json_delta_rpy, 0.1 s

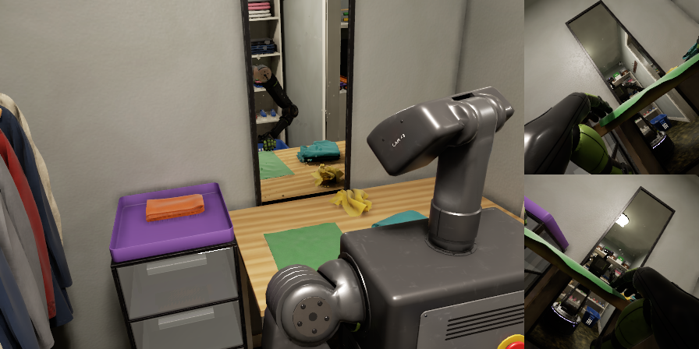R 422 -121 769, 83 18 -53, 51 11 85, 84, tips 15 -2 125, 21 97 125, 4 97 126, -12 96 122, -27 95 107. L 423 122 769, 83 -17 -53, -52 11 -85, 85, tips 15 2 124, 21 -97 125, 4 -97 125, -13 -97 122, -28 -97 106. Base. Camera -411 350 1580, 90 -17 -40, -21 -98 -6

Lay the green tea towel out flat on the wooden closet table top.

{"right": {"thumb": {"thumb_x": -0.1, "thumb_y": 1.8, "thumb_z": -0.1}, "index": {"index_x": 0.0, "index_y": -1.4, "index_z": 0.0}, "ring": {"ring_x": -0.1, "ring_y": -3.3, "ring_z": -0.4}, "little": {"little_x": 0.3, "little_y": -2.0, "little_z": 1.2}}, "left": {"position": {"x": 0.5, "y": -0.2, "z": 0.5}, "grip": 0.83, "thumb": {"thumb_x": -0.1, "thumb_y": -2.9, "thumb_z": 0.6}, "index": {"index_x": 0.0, "index_y": 1.5, "index_z": 0.4}, "ring": {"ring_x": 0.0, "ring_y": 3.0, "ring_z": 0.0}, "little": {"little_x": 0.0, "little_y": 3.3, "little_z": 1.1}}}
